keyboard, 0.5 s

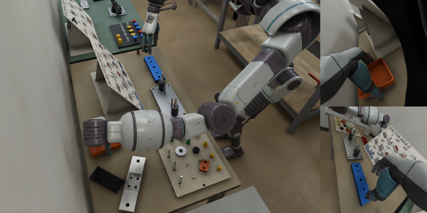R -47 745 1072, -1 100 0, -43 0 -90, 71, tips 21 12 153, 34 103 155, 9 104 155. L -240 853 540, -1 100 0, 39 0 -92, 108, tips 22 6 153, 34 -122 155, 9 -121 155. Base. Camera 885, 0 76 65, 100 0 0

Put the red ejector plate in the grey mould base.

L> d4 r32 w1 q2 thumb -1 -3 0 index 0 4 0 middle 0 3 0
